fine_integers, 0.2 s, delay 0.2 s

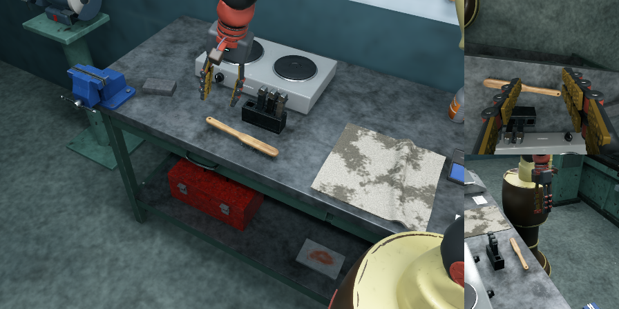R 625 -210 276, 19 0 -98, 96 20 18, 60. Camera 215 421 850, 35 -59 -72, -86 -51 0
62476,-21007,27571,18903,23224,1822,5992

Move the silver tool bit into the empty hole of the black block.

60142,-28360,26743,24087,17406,3125,5992
